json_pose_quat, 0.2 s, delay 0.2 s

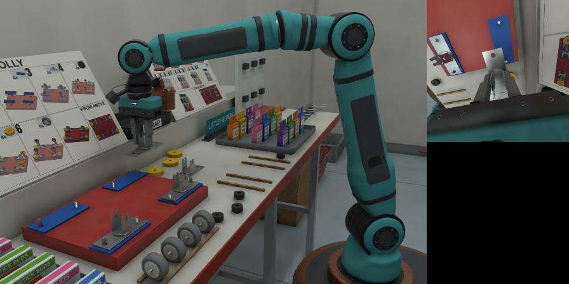R 654 355 135, 0 -1 -100, 100 -3 0, 29. Base. Camera 38 1196 447, 41 -86 -30, -90 -43 -2
{"arm": {"position": [0.654, 0.355, 0.135], "rotation": [0.003, 0.718, 0.696, -0.004], "gripper": 0.029}, "base": [0.000, 0.000, 0.000]}

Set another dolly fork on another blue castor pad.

{"arm": {"position": [0.681, 0.418, 0.092], "rotation": [0.002, 0.718, 0.696, -0.001], "gripper": 0.017}}
